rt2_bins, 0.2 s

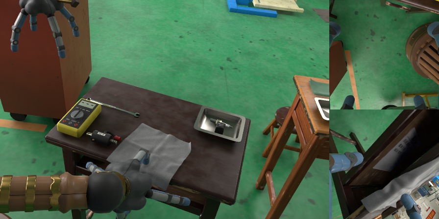R 572 -345 730, 60 34 -73, 63 35 69, 108, tips 0 -64 179, 146 0 157, 0 63 178, -146 0 158. L 588 215 921, 0 0 -100, 0 -100 0, 195, tips 0 110 179, 110 0 179, 0 -110 179, -110 0 179. Camera 212 -771 1460, 55 55 -63, 76 -65 10

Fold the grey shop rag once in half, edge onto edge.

0 139 133 135 129 123 128 130 128 126 128 127 128 130 128 128 128 129 128 129 128 128 128 128 128 128 0 128 128 128 128 128 128 128 128 128 128 128 128
